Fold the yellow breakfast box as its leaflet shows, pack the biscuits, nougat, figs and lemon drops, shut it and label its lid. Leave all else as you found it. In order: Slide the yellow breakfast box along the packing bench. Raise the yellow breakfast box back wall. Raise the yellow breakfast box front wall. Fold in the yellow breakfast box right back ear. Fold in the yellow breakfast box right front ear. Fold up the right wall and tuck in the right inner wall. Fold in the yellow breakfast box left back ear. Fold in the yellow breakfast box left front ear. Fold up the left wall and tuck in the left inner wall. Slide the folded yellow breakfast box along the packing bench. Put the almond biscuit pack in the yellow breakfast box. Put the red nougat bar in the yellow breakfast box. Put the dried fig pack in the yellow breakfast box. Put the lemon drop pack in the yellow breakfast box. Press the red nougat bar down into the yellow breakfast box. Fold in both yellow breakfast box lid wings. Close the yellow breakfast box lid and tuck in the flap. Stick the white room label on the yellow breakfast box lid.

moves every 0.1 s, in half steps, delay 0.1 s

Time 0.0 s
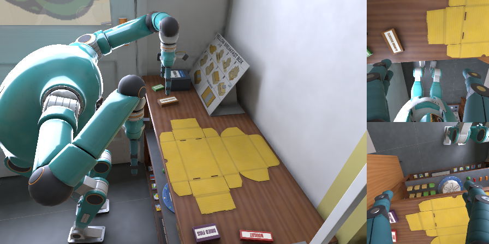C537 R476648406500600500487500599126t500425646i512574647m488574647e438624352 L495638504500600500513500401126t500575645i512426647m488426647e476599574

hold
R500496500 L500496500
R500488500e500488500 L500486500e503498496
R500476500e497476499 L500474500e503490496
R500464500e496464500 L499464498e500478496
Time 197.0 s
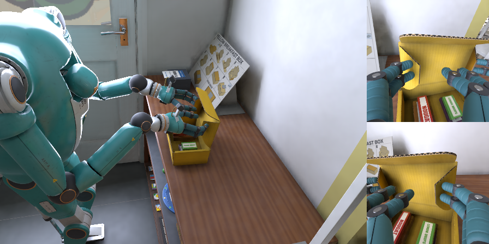C537 R529648452585526545545509411049t500466646i512533647m488530646e428661379 L524647479596526488490491401051t500534645i512465647m488468646e406661515

Rm500500501 Li500505500
Rm500501501 Lm500501500
Rm500501500 Lm500499500
R500500498m500501500 L500500502m500498500
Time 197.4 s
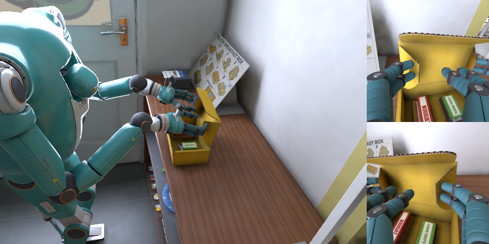C537 R529648452585526545545509411049t500466646i512533646m488531647e428661379 L524647479596526488490491401049t500534645i512467647m488469646e406661515

R498500477500496500500 L491500521500502500500
R495498453502494500500m500502500 L479498545500506500500e476490563
R484496435502490500500 L460496556498510500500
R471494428504488501500e486484396 L444492558496512499500
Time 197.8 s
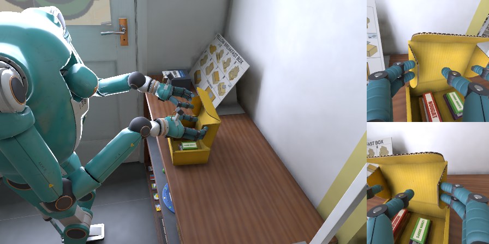C537 R528648445584526548547510412049t500466646i512531646m488532647e428661373 L521647485595526485487491401049t500534645i512469647m488468646e403660521

R454494422504488501500i500501501e472478384 L429492553496514499500i500499500
R440490419504486501500e458470382 L418492545496514499500i500498500
R454494446 L441496529498510500500i500497500
R483496479502496500500i500501500 L478496511
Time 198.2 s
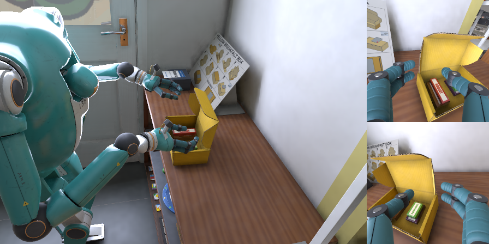C537 R517646428579525556555512418050t500466646i512532647m488533647e421656348 L505646496593526475477488403049t500534645i512469647m488467646e388654540

hold
hold
hold
hold
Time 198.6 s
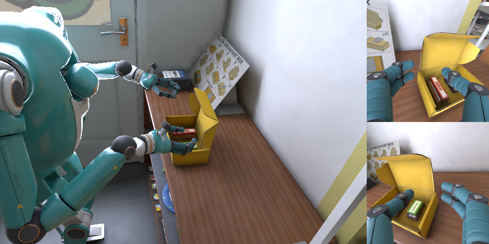C537 R516646427578525557556513418050t500466646i512533647m488533647e419655345 L504645496593525474476488404050t500534645i512467646m488467646e385652543

R533456511492492499500 L536456504506508503500
R569412521484484499500 L572414506514516504500
R585396528480480499500 L588398508519520505500e637406577
R582402530478478500500 L584404507521522507500e628386571
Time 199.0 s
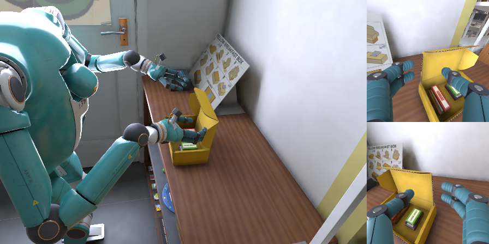C537 R526633431574529561562506422050t500466646i512533647m488533647e434649343 L514633497590529469469494405050t500534645i512467646m488467646e398646550

R574410528470470499500 L576410506529530511500
R568422521460458498500 L567422511538540514500
R550458506448448498500 L546458516548552518500e576360533
R527492494440440496500 L524492516554562519500e564394506
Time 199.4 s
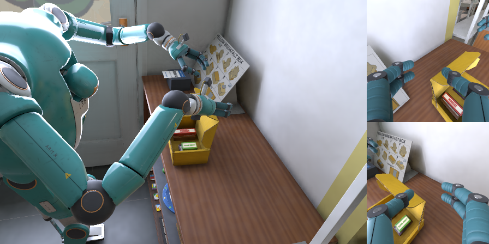C537 R541616436557546569581487442050t500466646i512533647m488533647e465621340 L530616498577546456445513417050t500534645i512467646m488467646e425616564

R514508490440436496500e553416535 L510510512558564519500e565424484
R508510491438434496500 L507510509560566520500
R507512495438432498500 L507512509559568522500
R511514498438434498500 L507516507560566520500
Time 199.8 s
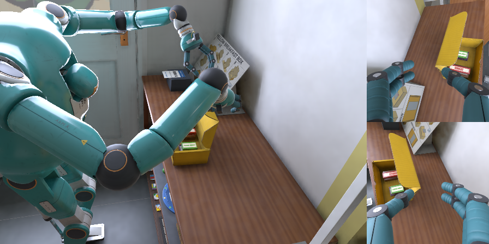C537 R544618434526576559595470497050t500466646i512533647m488533647e478600346 L532618501545576453412530464050t500534645i512467646m488467646e439597561

R511514498436434496500 L507516507560566520500
R509520495438438494500 L507520509558562519500
R507546495454454497500 L505546507544546513500
R507574497472472498500 L503576505527528508500
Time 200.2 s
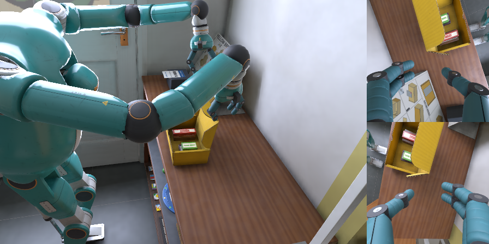C537 R545623432506596527582480553050t500466646i512533647m488533647e487585367 L533623503515596476404520520050t500534645i512467646m488467646e455585546

R506594499486488498500 L499598504514514504500
R504596501 L498598502
R502562500 L496564499
hold
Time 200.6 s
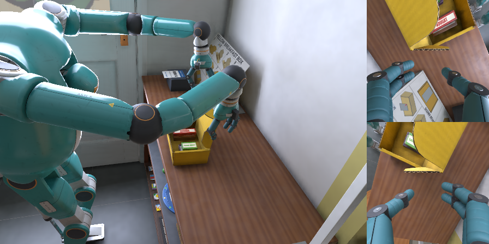C537 R546643432504598518577485562050t500466646i512533647m488533647e487592373 L532644504510598484406515531050t500534645i512467646m488467646e458592542

R500498500 L500498500
R498502500500500500500
hold
hold
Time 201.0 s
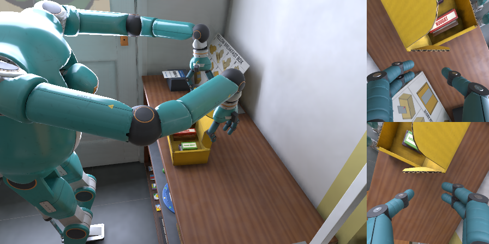C537 R546644432505598518577485562050t500466646i512533647m488533647e487593373 L532644504511598484406515531050t500534645i512467646m488467646e457594542

R495500515498490498500 L505498481502508498500
R489500533497480495500 L510498463505518497500
R487498542497478493500 L511500457505522495500
R489496543497480493500 L511500459505522495500
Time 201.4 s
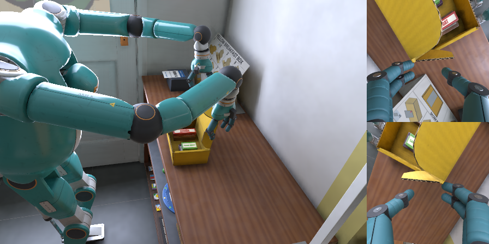C537 R545644436505598517570484569050t500466646i512533647m488533647e487593375 L534644499511598485409516539050t500534645i512467646m488467646e459593539

R489498543497482493500 L509500457505520495500e516490474
R486502538499482494500 L505498458505518495500
R476504520508484489500e499510469 L489500468498516488500
R465506502519488483500e492524424 L471502479491512480500t500499500
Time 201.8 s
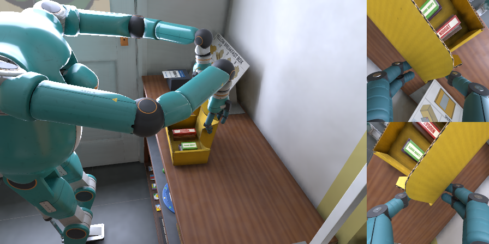C537 R542643445509598518559481579051t500465646i512533647m488533647e487593380 L535644490514598486417519553051t500535646i512467646m488467646e462592534

R459508493523490481500 L459504489486510475500
R457504493526490480500 L455502491484512471500t500498500
R459510493523488481500 L454510495484512473500
R461514492523486481500t500502500 L458514495484514475500
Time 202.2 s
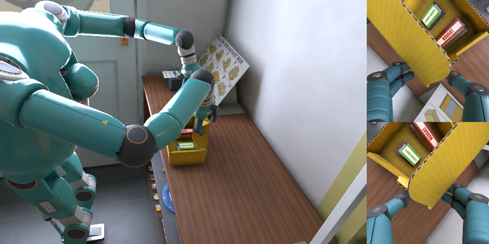C537 R533645444521591535548459578051t500465646i512533647m488533647e484599362 L526644488531592475428540557051t500535646i512467647m488467646e452598547

R461520490521484481500 L460516496486516475500
R461524490517480482500t500502499 L462520494490518476500
R467524493513476482500i500498499 L467524493494522477500i500502500
R472526496507474481500 L471526493500528478500
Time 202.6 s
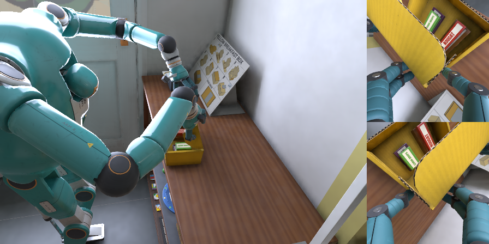C537 R525649442528582550530443576050t500466645i512535647m488533647e476607348 L518648486543582462445557561051t500534646i512465647m488467646e440604558

R475528494503472480500 L474528496504530478500i500503500
R479526493501472480500i500497500 L476526498507528481500t500498500
R487518494500482488500 L484518499506516489500
R496506497499494496500i500496500 Li500504500
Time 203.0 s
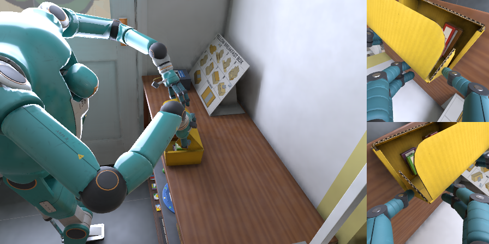C537 R520653441528576558506438578051t500466645i512535646m488533647e471611341 L512653485546576455467562571051t500534646i512465647m488467646e431608563

hold
R502502500t500500501i500496500 Lt500498499
R500502498i500496500 L500500500i500505499
R492500499502504502500i500496500 L492498499498500502500
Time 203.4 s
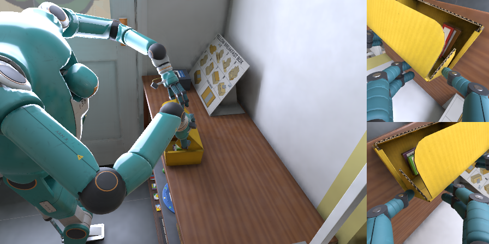C537 R520654441528576558505438578050t500466645i512534647m488533647e470611340 L512653485547576455468562572051t500534645i512466647m488467646e431608563

R482498497501506504500 L482498497496498501500
R476494496503506505500 L478496496496496501500
R479494495504506503500 L480496499t500498500i500504500
R481502495501496494500 L482504499501508496500
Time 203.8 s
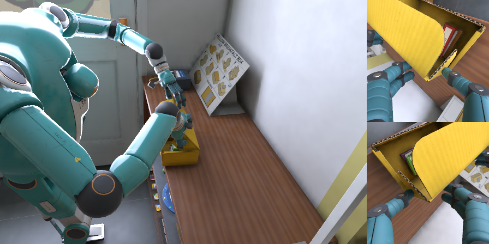C537 R516653441529576558510437577049t500466646i512532647m488533647e469611339 L508652485547576454466563569050t500534645i512467646m488467646e429608565

R485510495498484488500 L486512500504516490500
L492512501503512492500
R498502500500496498500i500499500
Li500504499
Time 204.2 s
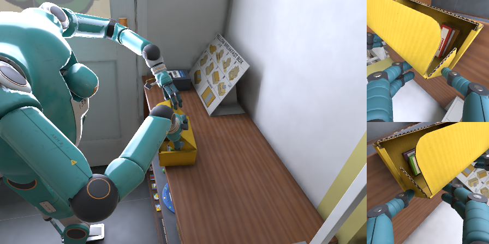C537 R513654440529575560502437578049t500466646i512531647m488533647e467612336 L506654485547574452474564573049t500533645i512467647m488467646e426609566

hold
Ri500500499 L497496506i500503499m500504500
R498502500 L490468523i500501500m500506501
Ri500501500 L480436533t500491499i500507499m500506500
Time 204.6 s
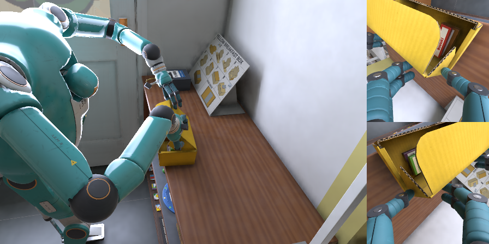C537 R513654440529574560501437577049t500466646i512532646m488533647e467612336 L505653486546574452474563573047t500533645i512468646m488469646e426608567

R498502502 L457430515t500481495i500514497m500512497
Ri500501500 L436442484t500475492i500520495m500517495
R496504499 L434456455498498500500t500499502i500503501m500503501
L445468436496496499500t500503503i500499502m500500502
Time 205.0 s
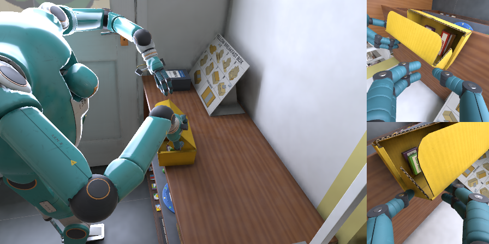C537 R513654440529574560501437577050t500466646i512533646m488533647e467612336 L495639487547574452474563573013t500513640i512482643m488483643e420599572

R498504500 L464484419492492499500t500511505i500494503m500494503
R498502500 L481498406490490498500
R498502500 L485510402488490498500t500504501
R498502498i500498501 L484518408486488496500
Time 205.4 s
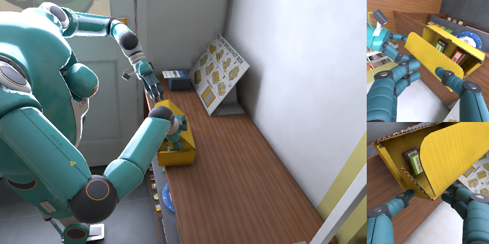C537 R512655440529574560502437577050t500466646i512534646m488533647e466612336 L487636468551571451470568567028t500523645i512478646m488478647e427606566

L482538422477478494500m500499500
R498504500 L482558446467468493500
R498504500i500496500 L479574476459460489500
R498504500 L480576501459460487500e357618467
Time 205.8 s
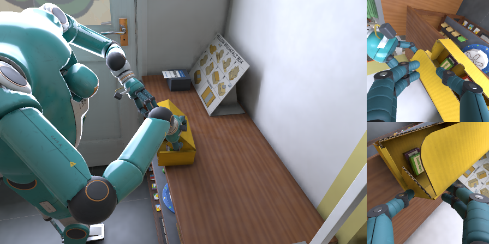C537 R512655440529574560501437577051t500466646i512535647m488533647e466612336 L484646453563558448463581545029t500524645i512477646m488477647e428629553

R498504500 L485548508475474492500e400566480
Ri500495500 L493518505
hold
Ri500496499 L502502500500500500500
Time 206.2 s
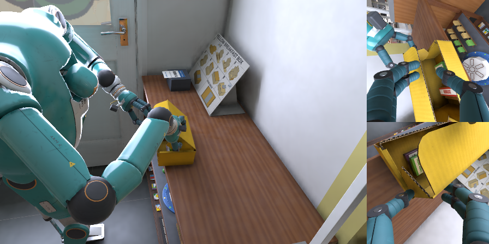C537 R512655440529574560501437577050t500466646i512534647m488533647e466613335 L482654454574547451461588526029t500524645i512477646m488477647e408645548

L500500500
hold
Ri500496499 L508500501
L526498502
